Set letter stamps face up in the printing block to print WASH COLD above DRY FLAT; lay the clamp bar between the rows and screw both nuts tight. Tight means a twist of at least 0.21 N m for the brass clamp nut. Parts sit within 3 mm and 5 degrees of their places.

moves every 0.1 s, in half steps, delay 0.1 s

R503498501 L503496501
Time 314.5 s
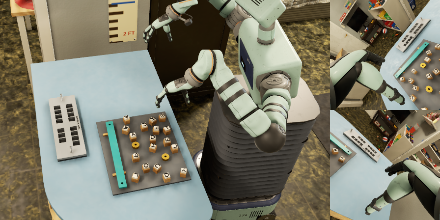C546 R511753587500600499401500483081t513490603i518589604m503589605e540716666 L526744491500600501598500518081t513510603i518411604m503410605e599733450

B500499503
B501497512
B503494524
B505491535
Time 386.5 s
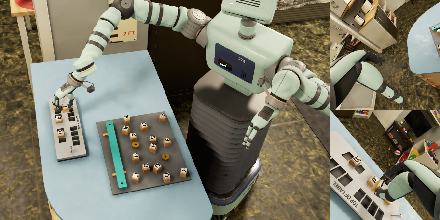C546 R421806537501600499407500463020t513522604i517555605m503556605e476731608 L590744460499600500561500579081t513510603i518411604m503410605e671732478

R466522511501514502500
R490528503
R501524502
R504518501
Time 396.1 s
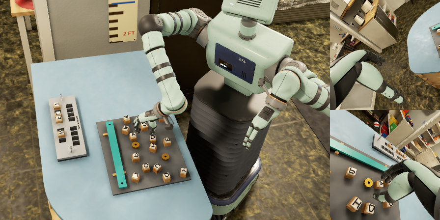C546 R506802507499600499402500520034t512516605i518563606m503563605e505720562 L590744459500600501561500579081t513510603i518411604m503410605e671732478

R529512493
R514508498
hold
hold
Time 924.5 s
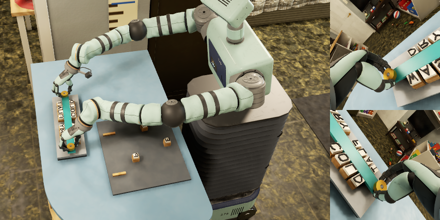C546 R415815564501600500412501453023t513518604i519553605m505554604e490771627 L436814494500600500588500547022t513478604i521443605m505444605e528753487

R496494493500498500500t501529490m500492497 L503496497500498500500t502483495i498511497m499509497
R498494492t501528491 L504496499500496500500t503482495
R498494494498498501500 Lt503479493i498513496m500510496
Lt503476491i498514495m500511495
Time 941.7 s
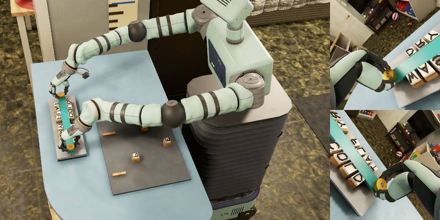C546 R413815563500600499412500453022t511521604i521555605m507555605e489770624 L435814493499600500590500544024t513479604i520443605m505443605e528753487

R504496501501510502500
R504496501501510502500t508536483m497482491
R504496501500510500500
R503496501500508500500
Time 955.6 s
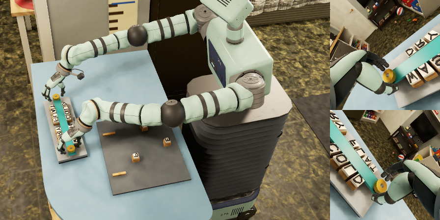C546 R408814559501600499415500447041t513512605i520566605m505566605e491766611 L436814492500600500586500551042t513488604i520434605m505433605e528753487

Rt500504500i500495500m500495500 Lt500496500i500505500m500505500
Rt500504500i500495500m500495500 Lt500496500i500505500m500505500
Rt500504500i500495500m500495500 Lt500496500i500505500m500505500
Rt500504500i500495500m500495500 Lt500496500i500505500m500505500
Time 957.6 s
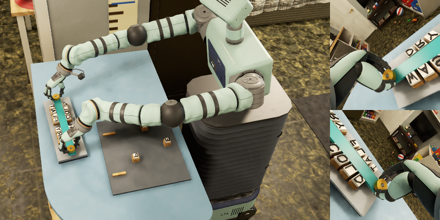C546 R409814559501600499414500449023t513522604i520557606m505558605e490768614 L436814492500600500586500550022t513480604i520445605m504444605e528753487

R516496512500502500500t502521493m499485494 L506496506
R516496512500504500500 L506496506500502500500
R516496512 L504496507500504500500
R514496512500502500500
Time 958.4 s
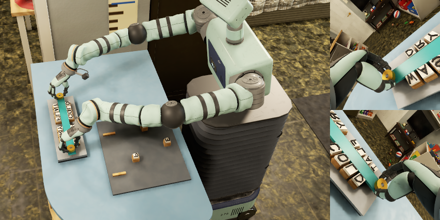C546 R413814561500600499412500453022t513523604i520558606m504558606e490772623 L435814493500600501589500546022t512479604i520446605m504444605e528753487

R512496513e498496507 L502494508500504500500
R511496513500502500500 L503494510
R510496512500504500500t500519493
R508496512 L504494507498502501500
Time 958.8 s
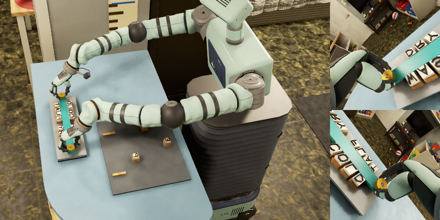C546 R414814562500600498411500454022t514523604i521558606m504558606e490772626 L435814493500600501590500544022t512479604i520446605m504444605e528753487

L504494507
hold
R505496509
hold
R504496505500500500500
hold
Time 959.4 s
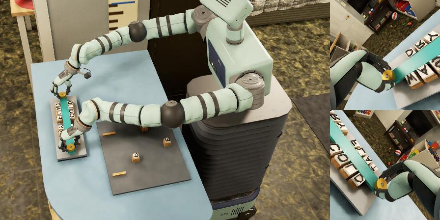C546 R415814563501600498410500456022t514523604i521558606m504558606e490772627 L435814494500600500590500544022t512479604i520446605m504444605e528753487

hold
hold
hold
R505496503
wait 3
Rt499512497i499490498m501491497 Lt501485496i498507498m501507498
Rt500502500i500498500m500498500 Lt500497500i500501500m500501500
Rt500499500i500501500m500501500 Lt500501500i500499500m500499500
Rt500499500i499502500m499501500 Lt500502500i500499500m500499500
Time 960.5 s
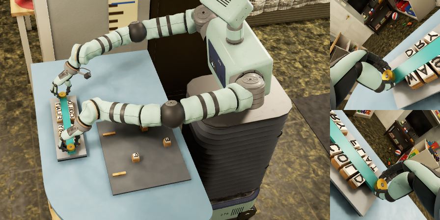C546 R415814563501600498410500456023t513522604i521557606m505558606e490772626 L435814494500600500590500544023t512480604i520445606m504443606e528753487

Rt500498499i499502499m500502499 Li500498500m500499500
R503496503t500497500i500502500m500502500 Lt500503500i500498500m500498500
Rt500493500i500507499m500507499 Lt501506500i500492500m500493499
Rt500488500i499513499m501512499 Lt501511500i500487500m501486499
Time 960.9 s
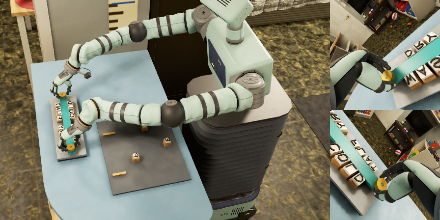C546 R415814563501600498410500456028t513520604i520561606m504561606e490772626 L435814494500600500590500544028t512482604i520443606m504440606e528753488

Rt499488500i499512499 Lt501511500i500486500m501486499
Ri500507500m501507500 Lm501492500
Ri500502500 Lm501498500
hold
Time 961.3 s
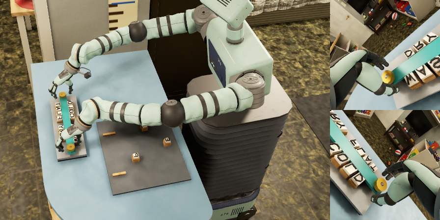C546 R415814563501600498410500456052t513508604i520573605m505572605e490772626 L435814494500600500590500544052t513492604i520429606m505427605e528753488

hold
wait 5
R502498499
R500498500
R502496499
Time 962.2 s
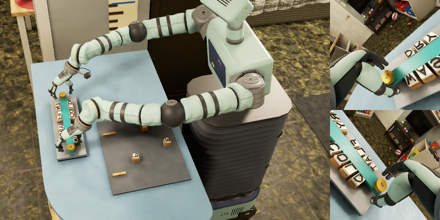C546 R414815563501600498410500456054t512506604i520573605m505573605e490772626 L435814494500600500590500544054t513494604i520428606m505427605e528753487

hold
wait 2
R503496503503500501500 L506496498502500499500
R503496503503502501500 L505496496502498499500
L505498496
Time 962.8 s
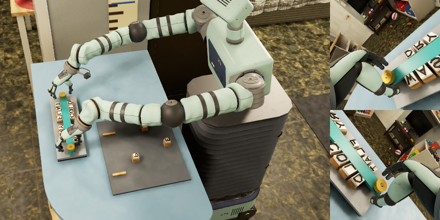C546 R414814563501600499410500456054t512506604i520573605m505573605e490772625 L435814494500600500590500544054t513494604i520428606m505427605e528753487

L508498498500498500500
hold
hold
hold
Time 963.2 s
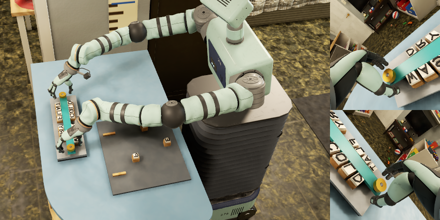C546 R414814563500600500410500456054t512506604i520573605m505573605e490772625 L436814493500600501589499545054t513494604i520428606m505427605e528753487

Rt500507500i500495500m500495500 Lt500494500i500503500m500505500
hold
Ri500495500m500495500 Lt500494500i500504500m500505500
Rt500505500i500495500m500495500 Lt500495500i500504500m500505500
Rt500504500i500495500m500495500 Lt500496500i500504500m500505500
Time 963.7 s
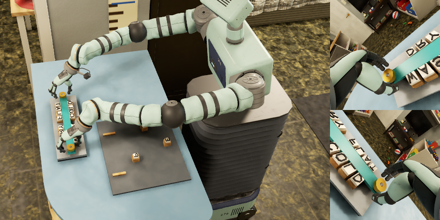C546 R414814563500600500410500456043t513513604i520568605m505568605e490772625 L436814493500600501589499545045t513489604i520431606m505432605e528753487

Ri500495500m500495500 Lt500496500i500505500m500505500
Rt500503500i500495500m500495500 Lt500496500i500506500m500505500
Rt500503500i500495500m500495500 Lt500496500i500506500m500505500
Rt500503500i500495500m500495500 Lt500496500i500507500m500505500
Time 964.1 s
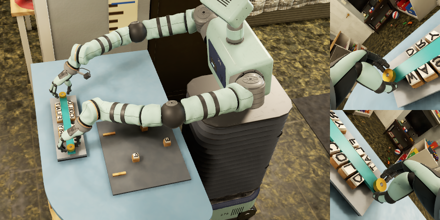C546 R414814563500600500410500456033t513516604i520562605m505562605e490772625 L436814493500600501589499545034t513484604i520437606m505438605e528753487

Rt500503500i500495500m500495500 Lt500496500i500507500m500505500
Rt500503500i500495500m500495500 Lt500496500i500507500m500505500
Rt500504500i500501500m500495500 L504496501t500496500i500502499m500499500
Rt500499500i500499500m500499500 Lt500499500i499503499m500501500
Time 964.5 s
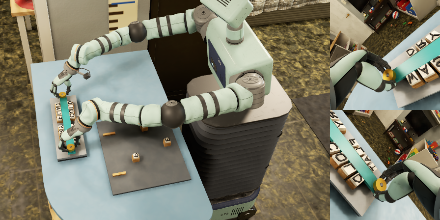C546 R414814563500600500410500456026t513519604i520558606m505556606e490772625 L435814493500600501589499545026t513481605i521443606m505442606e528753487

Rt501507499i499495499m500497499 Lt500492498i499507498m500505498
Rt501514497i499491498m500494497 Lt501485496i498511498m500509497
Rt501512497i499492498
Rt501513497i499492498m500493497
Lt501485496i499510497
Lt501483495i499511496m500509497
Lt501482495
Lt501480494i498512496m499510496
hold
R502496499
hold
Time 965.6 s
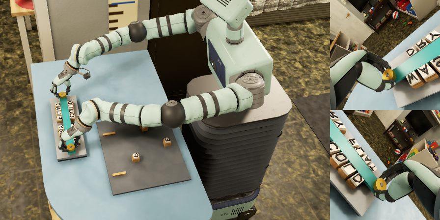C546 R414814563500600500410500456023t513521604i520557605m505556605e490772625 L435814493500600501589499545023t513479604i521444605m505443605e528753487

R500496500t502515496 L504496499
R499496498t502517495i499492498
R499496498t502520494i499491498m500494498
R497496499t502522493i499491497
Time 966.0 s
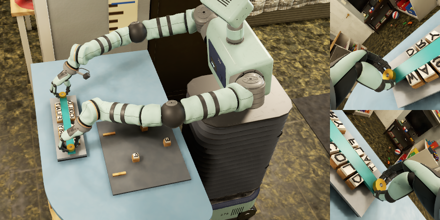C546 R414815563500600500410500456023t513519604i520556605m505554604e490772624 L435814493500600501589500545023t513479604i521444605m504443605e528753487

R497496499m500494498 L502494499
Rt502522494i499493498m500495498
hold
hold
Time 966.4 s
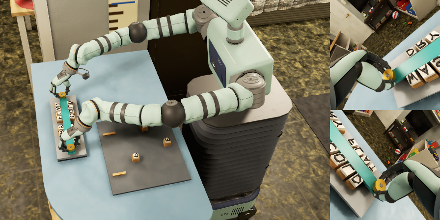C546 R413815563500600500410500456023t512518604i520555605m505553604e490771623 L435814493500600501589499545023t513479604i521444605m504444605e528754488

hold
hold
R499496498
hold
Rt503523493
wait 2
R503496501
hold
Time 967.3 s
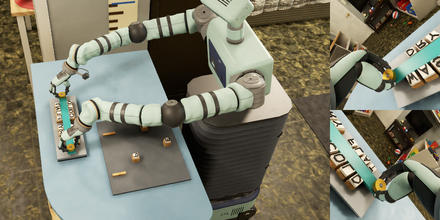C546 R413815563500600500410500456023t512519604i520555605m505553604e490771623 L435814493500600501589499545023t513479604i521444605m504444605e528754488

R502496499
hold
Rt501514497i499495499m500497499
Rt500502500i500499500m500499500
Rt500499500i500501500m500501500
Rt500499500i500502500m500502500
Rt500499500i500503500m500503500
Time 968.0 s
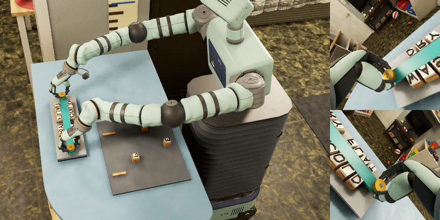C546 R413815563500600499410500456026t512517605i520556605m505554605e490771623 L435814493500600501589499545023t513479604i521445605m504444605e528753487

Rt500499500i500503500m500503500 Lt501479493m501508497
Rt501494499i500507500m500509500
Rt501488499i500512500m500514500
Ri500512500m500513501
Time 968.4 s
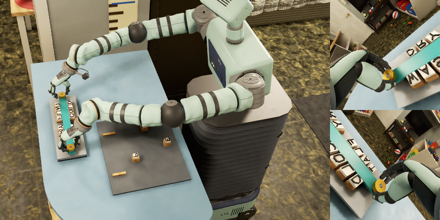C546 R413815563500600500410500456031t512515605i520560605m505558605e490771623 L435814493500600501589499545023t513480604i521445605m505444605e528753487

Rt500495500
Rm500504500
hold
hold
hold
